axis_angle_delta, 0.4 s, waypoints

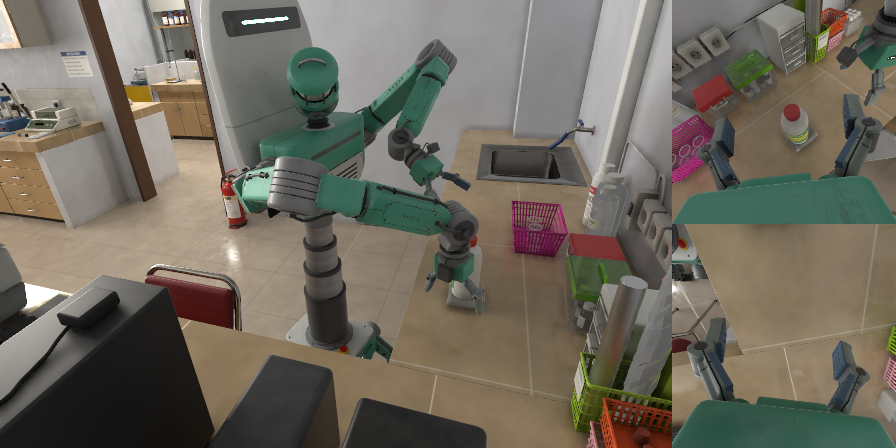R 557 -244 141, 2 9 -100, 98 -20 0, 114. L 481 -26 304, 83 -25 -50, -30 -96 0, 116. Base. Camera 761 -1012 766, -49 73 -47, 85 53 -7

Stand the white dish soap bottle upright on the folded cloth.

right position: 0.0 0.0 0.0; rotation: -1.00 -0.05 0.01 0.1
left position: -0.5 0.3 1.5; rotation: -0.04 0.58 -0.81 0.2
base: 0.0 0.0 0.0
